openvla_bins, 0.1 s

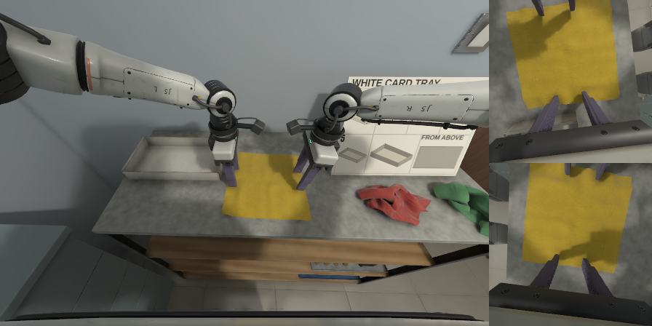R 175 47 533, -9 66 75, 7 -75 66, 58. L -34 38 542, 8 66 74, -7 75 -66, 58. Base. Head 0 49. Camera 1354, 0 -66 -75

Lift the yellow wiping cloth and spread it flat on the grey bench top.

128 131 130 128 128 128 115 128 131 130 128 128 128 115 128 128 128 128 128
